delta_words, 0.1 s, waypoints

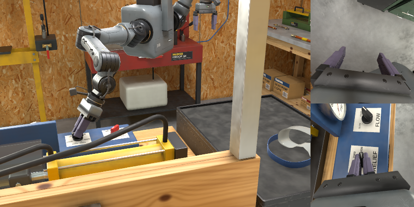R -299 613 1232, -49 82 -30, -52 0 86, 12. L 249 372 1942, -2 100 -5, -93 -4 -37, 94. Base. Camera 1581, -1 38 93, 100 2 0

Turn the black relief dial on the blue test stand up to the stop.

R down 1 near 1 cw 2 open 24 L right 0 B500500500
